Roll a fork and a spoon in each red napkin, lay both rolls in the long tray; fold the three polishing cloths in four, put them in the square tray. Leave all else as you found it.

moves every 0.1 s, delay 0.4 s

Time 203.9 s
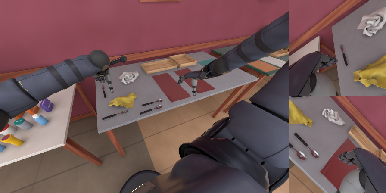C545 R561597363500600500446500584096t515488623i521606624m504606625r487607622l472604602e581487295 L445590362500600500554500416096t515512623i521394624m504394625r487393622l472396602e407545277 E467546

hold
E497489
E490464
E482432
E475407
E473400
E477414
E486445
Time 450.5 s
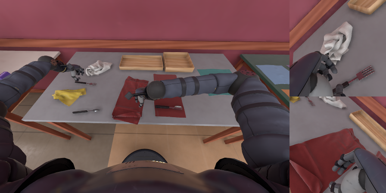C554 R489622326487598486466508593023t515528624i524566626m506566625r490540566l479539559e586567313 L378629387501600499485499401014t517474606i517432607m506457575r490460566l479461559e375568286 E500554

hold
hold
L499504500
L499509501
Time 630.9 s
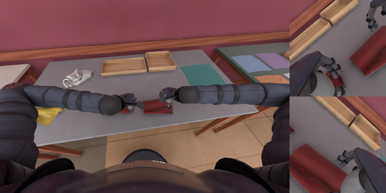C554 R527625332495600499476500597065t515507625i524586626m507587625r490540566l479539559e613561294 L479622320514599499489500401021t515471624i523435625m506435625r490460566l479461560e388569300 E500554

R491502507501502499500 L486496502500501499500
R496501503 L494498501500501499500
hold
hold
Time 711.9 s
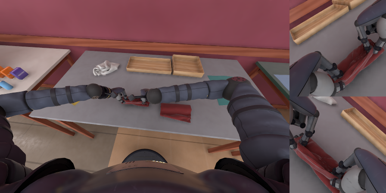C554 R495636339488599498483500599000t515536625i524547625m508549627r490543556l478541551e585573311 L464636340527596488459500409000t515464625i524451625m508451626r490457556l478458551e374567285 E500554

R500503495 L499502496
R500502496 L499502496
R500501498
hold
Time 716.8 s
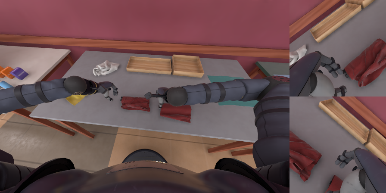C554 R520621329493600500499500600063t515508624i523586625m507586625r490540566l479539559e605564302 L451618335517598494468500405025t515473624i523433625m506433625r490460566l479461560e366557274 E500554

R525512503500504497500
R524512502500504498500
R518509501500503498500
R511506501500502499500
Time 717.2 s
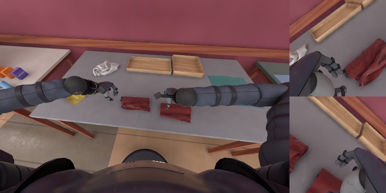C554 R532624330496600500505500600064t515508624i523586625m507586625r490540566l479539559e613563294 L451618335517598494468500405025t515473624i523433625m506433625r490460566l479461560e366557274 E500554

R505503501
hold
hold
R500503501
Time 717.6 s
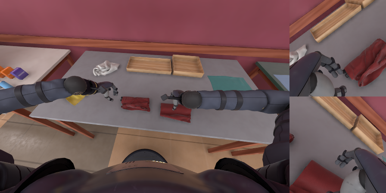C554 R542629330499600500510500599064t515508624i523586625m507586625r490540566l479539559e618564288 L451618335517598494468500405025t515473624i523433625m506433625r490460566l479461560e366557274 E500554

R499508502
R499512503e496503504
R499514503e495502505
R499515503e496505503
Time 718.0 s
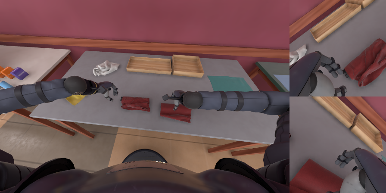C554 R544630331500600500511500599064t515508624i524586625m507586625r490540566l479539559e619564287 L451618335517598494468500405025t515473624i523433625m506433625r490460566l479461560e366557274 E500554

R500515502
R500515501
R500515501
R500511501
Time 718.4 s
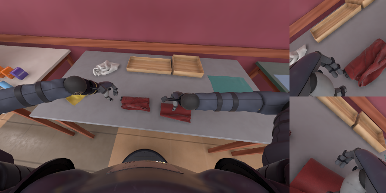C554 R543635332500600500511500599064t515508624i524586625m507586625r490540566l479539559e617566288 L451618335517598494468500405025t515473624i523433625m506433625r490460566l479461560e366557274 E500554

R500507500
hold
R500501500
hold
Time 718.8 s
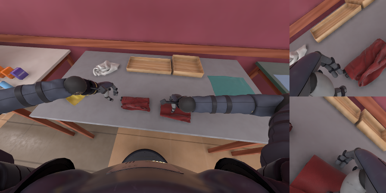C554 R543642333500600500511500599064t515508624i523586625m507586625r490540566l479539559e616569289 L451618335517598494468500405025t515473624i523433625m506433625r490460566l479461560e366557274 E500554

hold
Rt500503500i500498500m500499500
Rt500507500i500494500m500495500
hold
Rt500505500i500495500m500495500
Rt500504500i500495500m500495500
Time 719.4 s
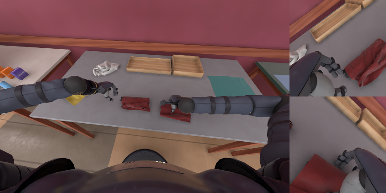C554 R543644333500600500511500599064t515508624i524586625m507586625r490540566l479539559e616570289 L451618335517598494468500405025t515473624i523433625m506433625r490460566l479461560e366557274 E500554

Rt500504500i500495500m500495500
Rt500504500i500495500m500495500
Rt500504500i500496500m500495500
Rt500504500i500496500m500495500
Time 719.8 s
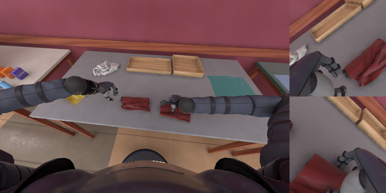C554 R543644333500600500511500599052t515513624i523580625m507581625r490540566l479539559e616570289 L451618335517598494468500405025t515473624i523433625m506433625r490460566l479461560e366557274 E500554

Rt500504500i500496500m500495500
Rt500504500i500496500m500495500
Rt500504500i500496500m500495500
Rt500505500i500496500m500494500
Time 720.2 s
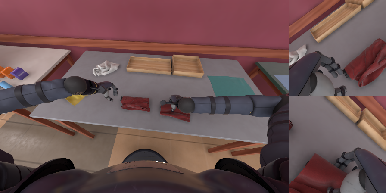C554 R543644333500600500511500599042t515517624i523574625m507575625r490540566l479539559e616570289 L451618335517598494468500405025t515473624i523433625m506433625r490460566l479461560e366557274 E500554

Rt500505500i500496500m500494500
Rt500503500i500495500m500494499
Rt500501500i500495500m500493499
Ri500494500m500493499
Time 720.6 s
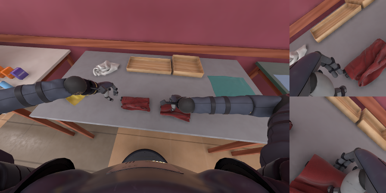C554 R543643333500600500511500599035t515520625i524570625m507570626r490540566l479539559e616570289 L451618335517598494468500405025t515473624i523433625m506433625r490460566l479461560e366557274 E500554

Ri500494499m499493499
Ri500493499m499492499
Ri500493500m499498499
Rm500499499
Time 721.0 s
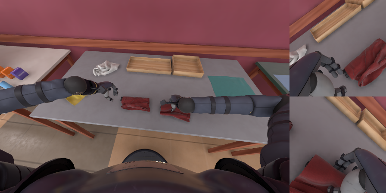C554 R543643333500600500511500599033t515519625i524567626m507566626r490540566l479539559e616570289 L451618335517598494468500405025t515473624i523433625m506433625r490460566l479461560e366557274 E500554

hold
R500500499t501510498i499495498m500494498r500500499
R500497499t501515498i498493498m500492498r500500497l500500498
R499494500t501516497i498493497m500492497l501500497
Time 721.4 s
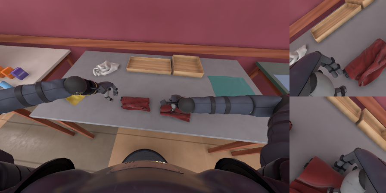C554 R543643333500600500511500599031t515516625i524562626m506562627r490540566l479539559e616570289 L451618335517598494468500405025t515473624i523433625m506433625r490460566l479461560e366557274 E500554

R499491500r500500497
R500490500t501512498i499493498m499494498r500500497l501501498
R500489501r500500497l500500498
R500488501t500504500i500497500m500497500r500500497l500500498
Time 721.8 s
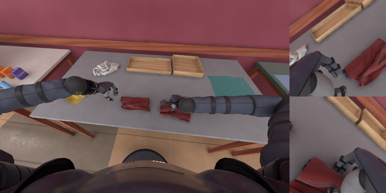C554 R543643333500600500511500599028t515518625i524561626m507561626r490540565l479539559e616570289 L451618335517598494468500405025t515473624i523433625m506433625r490460566l479461560e366557274 E500554

R499487501t500505499i500497499m500496499r500500497l500500498
R499489500t500504499i500496499m500496499r500501497l500501498
R500492500t500504499l500501498
R500495501i500497500m500498500r500501498l500501498
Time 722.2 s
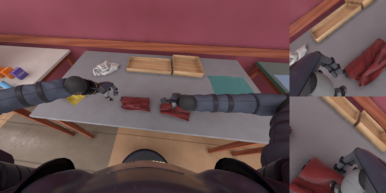C554 R543638333500600500511500599009t516530623i523555624m506555624r490540561l479540555e616568289 L451618335517598494468500405025t515473624i523433625m506433625r490460566l479461560e366557274 E500554

Rt500502500m500498500r500501499
Rt499498503i501500502m500499503r500500509l500498508
Rt499499503i501501502m500501503
Rt499501502m500502502
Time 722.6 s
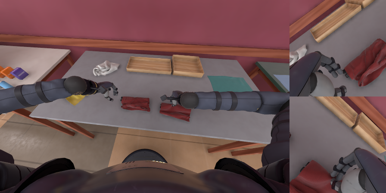C554 R543633333500600500511500599000t516535622i523550623m506550623r490540558l479541553e617566289 L451618335517598494468500405025t515473624i523433625m506433625r490460566l479461560e366557274 E500554

Rt500505500m500501500
Rt500507500
Rt500506500
Rt500503499i499499499m500499499l501500499
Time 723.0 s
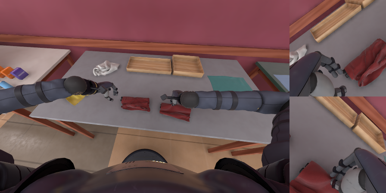C554 R543633333500600500511500599000t515535624i524550626m506549626r490540564l478539558e617566289 L451618335517598494468500405025t515473624i523433625m506433625r490460566l479461560e366557274 E500554

Rt500504498i499498499m500498498r500500499
Rt501507497i499496498m500496498r500500497l501500498
Rt501510497i499495498m500495498l500500497
Rt501509497r500500497l501500497
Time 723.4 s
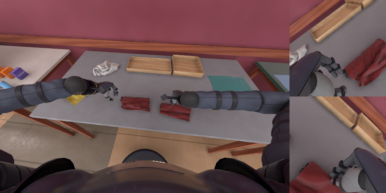C554 R543633333500600500511500599000t515540625i524550626m506551626r490541566l478539560e617566289 L451618335517598494468500405025t515473624i523433625m506433625r490460566l479461560e366557274 E500554

Rr500500497l501500497
Rr500500497
Rr500500497l500500498
Rr499500497l500500498
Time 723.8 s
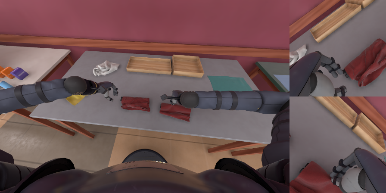C554 R543633333500600500511500599000t515542624i524549625m506550625r490540564l479539558e617566289 L451618335517598494468500405025t515473624i523433625m506433625r490460566l479461560e366557274 E500554

Rl500500498
Rr500501497l500501498
Rr500501498
Rl500501499
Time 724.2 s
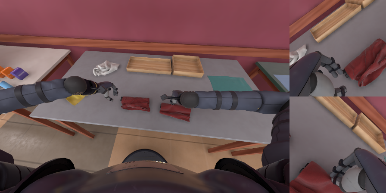C554 R543633333500600500511500599000t515542624i524549625m507550625r491540560l479539555e617566289 L451618335517598494468500405025t515473624i523433625m506433625r490460566l479461560e366557274 E500554

Rr500501499l500501499
hold
Rr500501499l500501499
Rr499501499
